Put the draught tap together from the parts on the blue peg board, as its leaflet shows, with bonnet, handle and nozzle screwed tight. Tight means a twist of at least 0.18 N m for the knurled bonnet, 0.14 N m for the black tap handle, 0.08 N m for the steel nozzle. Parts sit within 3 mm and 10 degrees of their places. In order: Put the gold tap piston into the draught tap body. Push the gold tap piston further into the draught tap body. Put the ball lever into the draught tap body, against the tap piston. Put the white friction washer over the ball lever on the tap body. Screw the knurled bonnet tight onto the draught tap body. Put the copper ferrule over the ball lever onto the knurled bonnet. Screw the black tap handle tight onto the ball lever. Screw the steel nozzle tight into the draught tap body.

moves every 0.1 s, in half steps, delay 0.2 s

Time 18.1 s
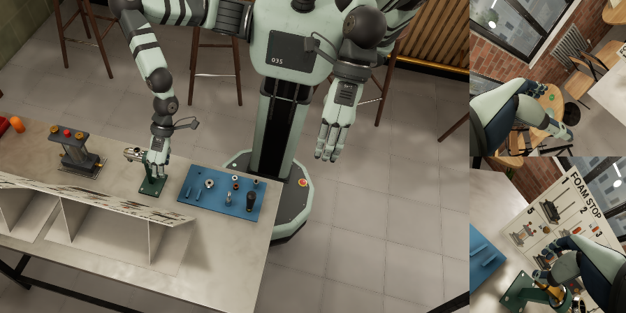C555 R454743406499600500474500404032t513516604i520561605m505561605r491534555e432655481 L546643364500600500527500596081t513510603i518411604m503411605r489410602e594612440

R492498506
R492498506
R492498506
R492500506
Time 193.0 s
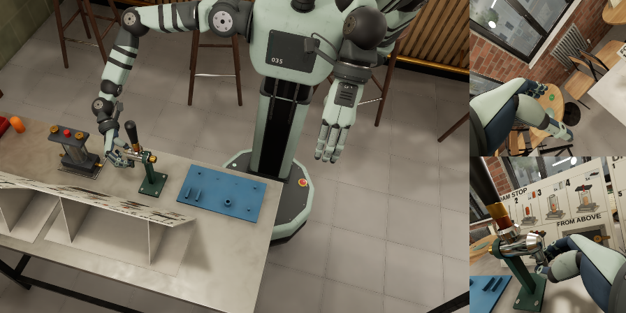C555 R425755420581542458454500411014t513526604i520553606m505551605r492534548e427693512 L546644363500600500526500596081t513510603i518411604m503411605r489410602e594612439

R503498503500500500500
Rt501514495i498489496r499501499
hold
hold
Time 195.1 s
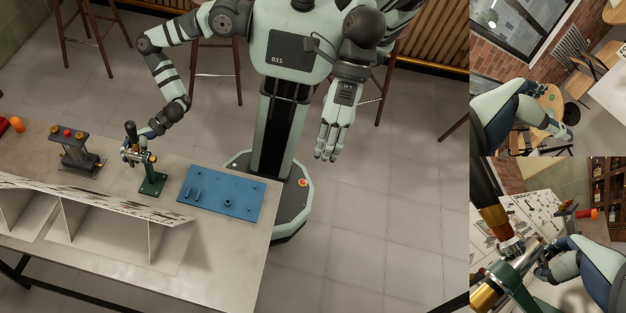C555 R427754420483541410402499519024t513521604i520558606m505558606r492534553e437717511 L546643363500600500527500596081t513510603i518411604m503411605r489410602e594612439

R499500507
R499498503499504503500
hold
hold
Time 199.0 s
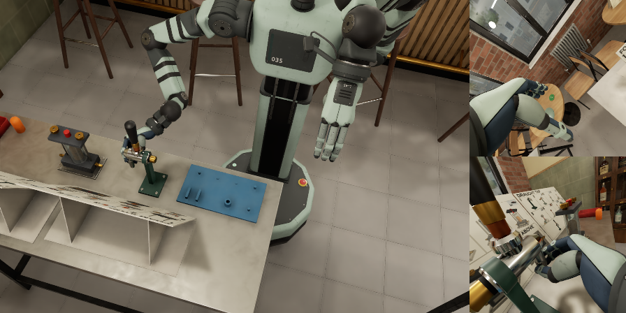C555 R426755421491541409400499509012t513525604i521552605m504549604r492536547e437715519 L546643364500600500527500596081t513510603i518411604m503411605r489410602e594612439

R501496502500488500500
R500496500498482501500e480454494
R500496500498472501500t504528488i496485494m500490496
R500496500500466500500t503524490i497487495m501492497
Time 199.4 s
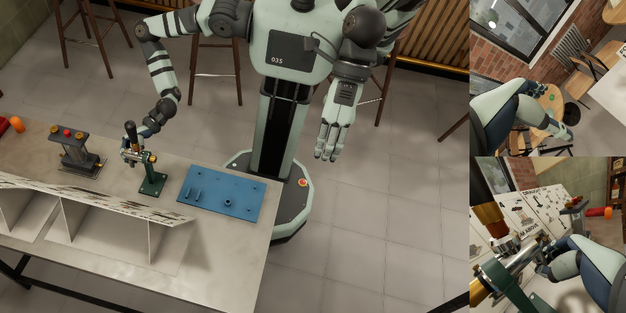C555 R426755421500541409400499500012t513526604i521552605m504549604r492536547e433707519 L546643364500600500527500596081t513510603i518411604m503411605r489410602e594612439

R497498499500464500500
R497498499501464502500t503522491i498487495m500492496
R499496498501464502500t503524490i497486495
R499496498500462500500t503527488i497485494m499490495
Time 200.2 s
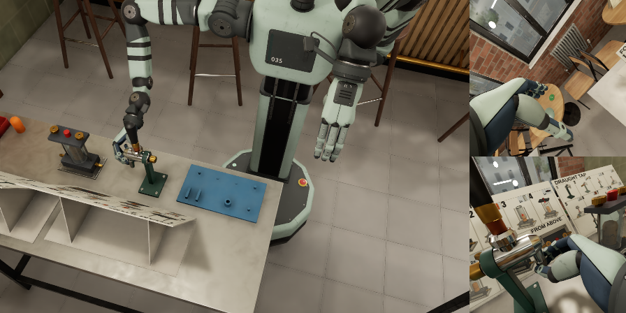C555 R425755421544541420413499451012t513526604i519552605m505549604r492536547e427688518 L546643364500600500527500596081t513510603i518411604m503411605r489410602e594612439

R501494497500462500500t502527488i498485494m500491496
R501494497498468501500t502528487i498484493
R502494499498478501500t503531485i498482493m499490496
R503494501500486500500i498483493
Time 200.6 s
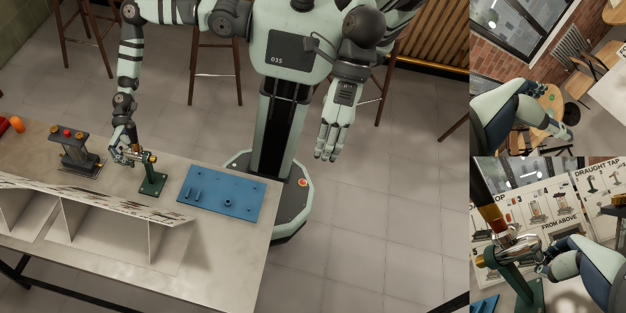C555 R425755421564541435429500430013t514525604i519553605m505549604r492536547e427688517 L546643364500600500527500596081t513510603i518411604m503411605r489410602e594612439

R503494501500488500500
R503494501498488501500e500508489
R503498503500504500500
hold
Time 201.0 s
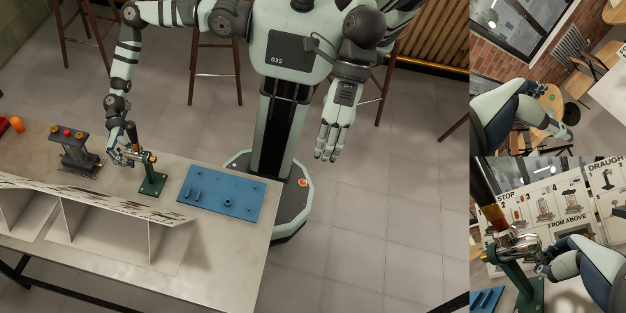C555 R425755420571541444438500421012t514525604i519552605m505549604r492536547e427690516 L546643363500600500527500596081t513510603i518411604m503411605r489410602e594612439

hold
hold
Rt502532484
R503496503500498500500t500526489i499487495m500494498r500501499
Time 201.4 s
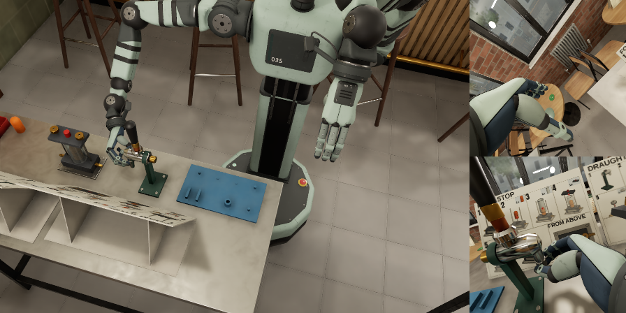C555 R425755420570541442437499423012t514525604i519552605m505549604r492536547e427690515 L546643364500600500527500596081t513510603i518411604m503411605r489410602e594612439

R503496501500492500500t500523491i499488496m500495499
R503496501500486500500t500525490i498487496
R502496499500482500500t501528488i497485495m500493498
R502496499500478500500t501530486i497483493m500491496r500499501
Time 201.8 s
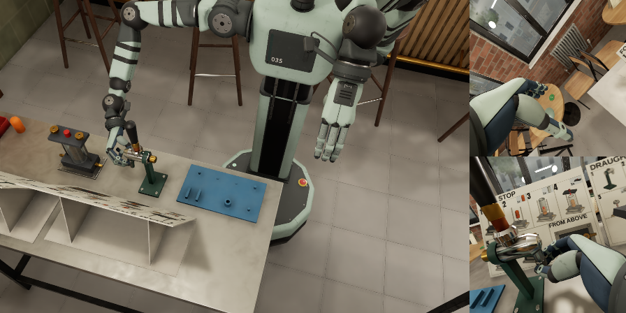C555 R425755420572542445440500420013t513525604i520552605m505549604r492537546e427690515 L546643364500600500527500596081t513510603i518411604m503411605r489410602e594612439

R502498499498478501500t502532485m500490496
R502498499500482500500
R504496500500490500500m500491497
hold
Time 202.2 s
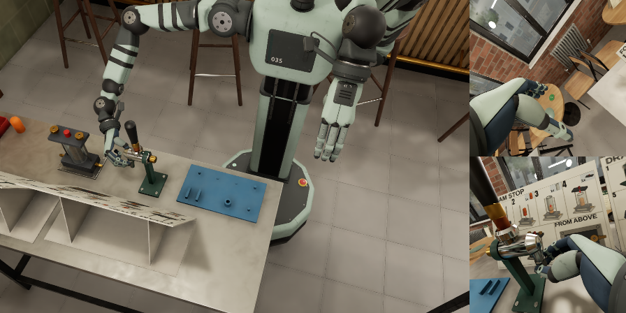C555 R424755420580541456452499412012t513525604i519552605m505548604r492536547e427693513 L546643364500600500527500596081t513510603i518411604m503411605r489410602e594612439

hold
R505496502t501520493i499489497m500494498
Rt500503499i500498499m500499499
R505496502500498500500t500499500i500501500m500501500
hold
Rt500499500m500501500
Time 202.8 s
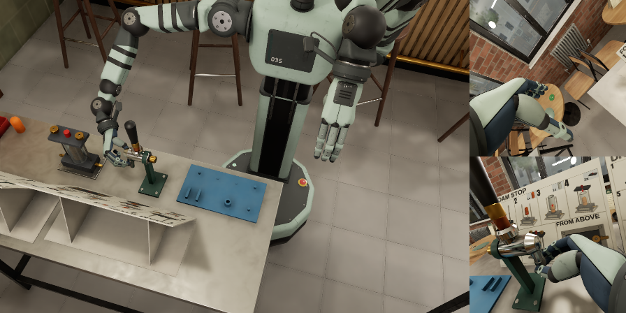C555 R424755421581541458454500411014t513525604i520554606m505549605r492536547e427693512 L546643363500600500527500596081t513510603i518411604m503411605r489410602e594612439

Ri500501500m500501500
Rt500496500i499504500m500505500
R504498500t500494500i500508499m500511500r500499503
Rt500493500i500508499m500514500r500498505
Ri501504500m500509500r500498506
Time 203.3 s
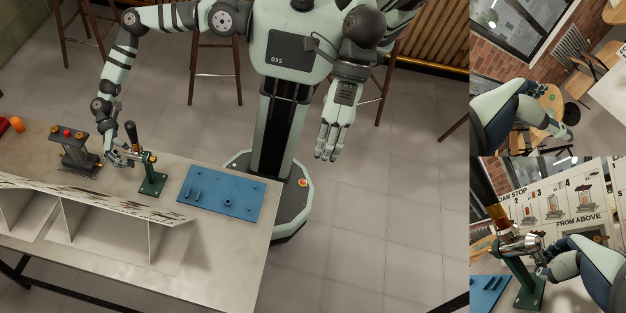C555 R425755421581541459455500411021t512522605i519557606m505553605r492536547e427694512 L546643364500600500527500596081t513510603i518411604m503411605r489410602e594612439

Rm500503500r500499505
Rm500499500
Rr500500502
hold
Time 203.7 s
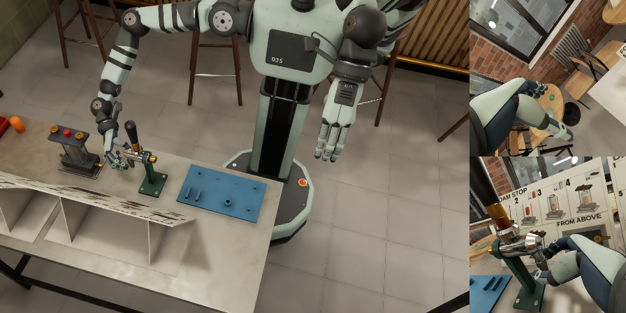C555 R425755420581541459455500411034t512516605i520563606m505564605r492534554e427694512 L546643364500600500527500596081t513510603i518411604m503411605r489410602e594612439

R502498504
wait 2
R503498501
R495494504
R483488512
R472476526498508501500
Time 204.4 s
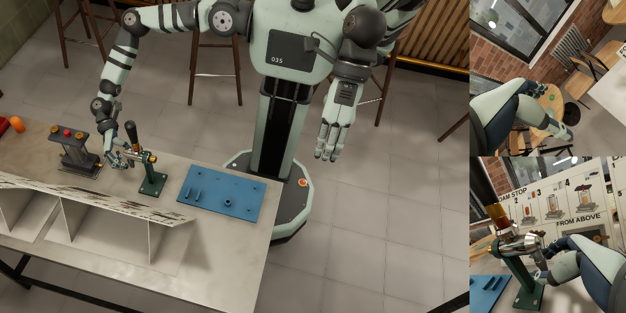C555 R424755421581541459455500411034t512516605i520563606m505563605r492534555e427694512 L546643364500600500527500596081t513510603i518411604m503411605r489410602e594612439

R467460543500520500500
R467444559500532500500
R469434568500542500500
R475434566499544498500
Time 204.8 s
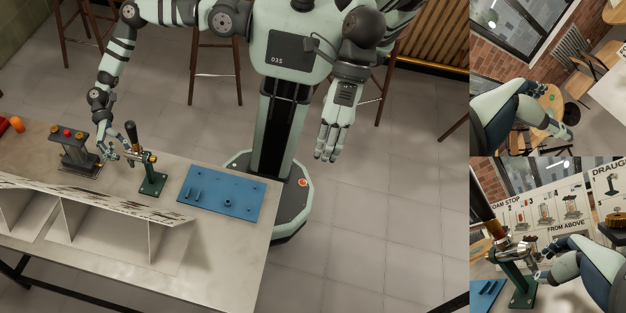C555 R417749427577542451446500416034t512516605i520563606m505563605r492534555e427688515 L546643363500600500527500596081t513510603i518411604m503411605r489410602e594612439

R481444555497538499500
R487462539497528499500
R491476524500518500500
R495486513500510500500
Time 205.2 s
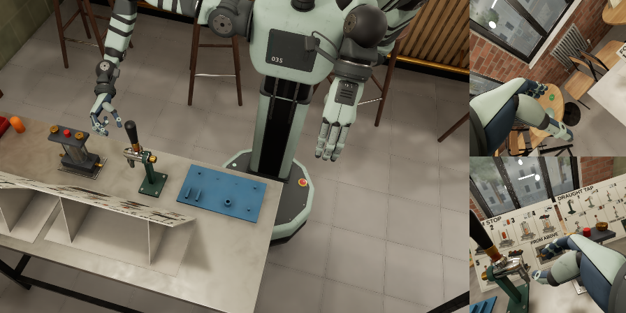C555 R411737439559541430424499435034t512516605i520563606m505563605r492534555e428667519 L546643364500600500526500596081t513510603i518411604m503411605r489410602e594612439

hold
R503496503
R505496502500500500500
hold
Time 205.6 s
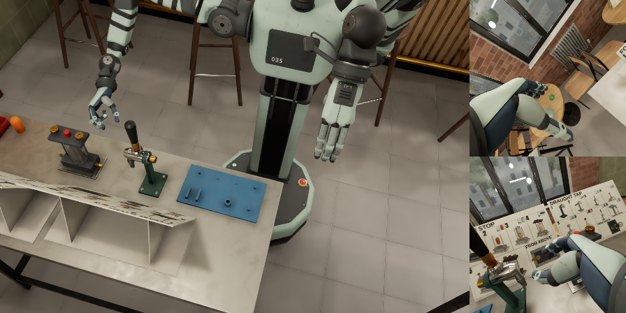C555 R410734441554541427420500440034t512516605i520563606m505563605r492534555e429662520 L546643364500600500527500596081t513510603i518411604m503411605r489410602e594612439

R503498501
hold
hold
R504498500
hold
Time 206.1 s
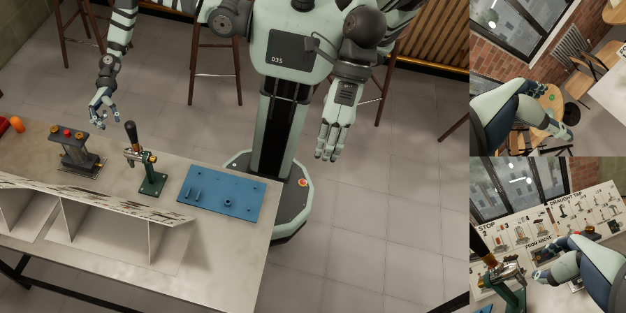C555 R410734441554541427420500440034t512516605i520563606m505563605r492534555e429662520 L546643364500600500527500596081t513510603i518411604m503411605r489410602e594612439

hold
R503498501
hold
hold
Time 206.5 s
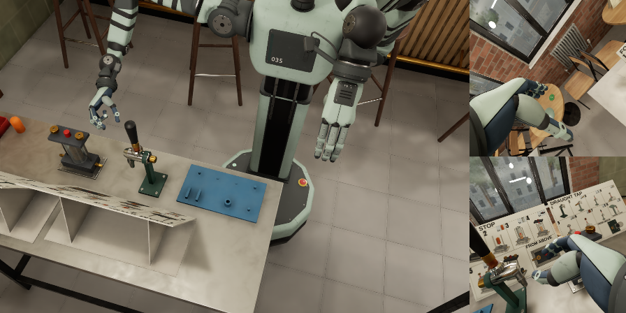C555 R410734441554541427420500440034t512516605i520563606m505563605r492534555e429662520 L546643364500600500527500596081t513510603i518411604m503411605r489410602e594612439

hold
hold
hold
hold
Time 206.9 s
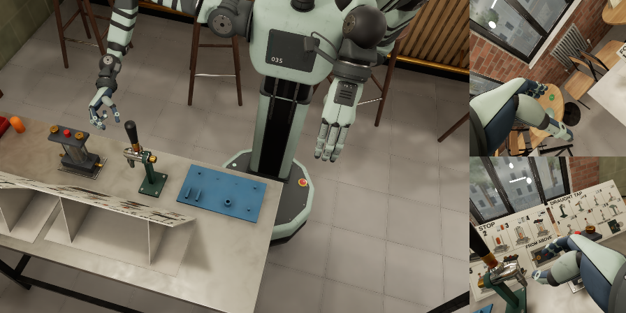C555 R410734441554541427420500440034t512516605i520563606m505563605r492534555e429662520 L546643364500600500527500596081t513510603i518411604m503411605r489410602e594612439

hold
hold
hold
hold
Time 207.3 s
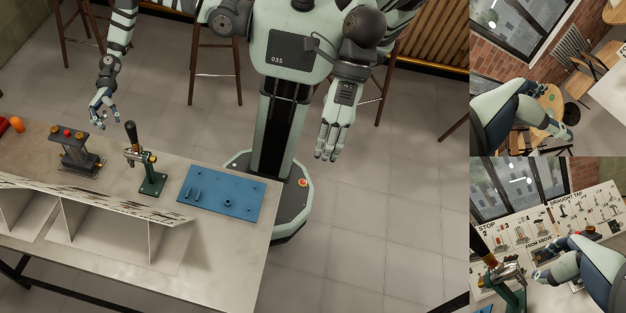C555 R410734441554541427420500440034t512516605i520563606m505563605r492534555e429662520 L546643364500600500527500596081t513510603i518411604m503411605r489410602e594612439

done
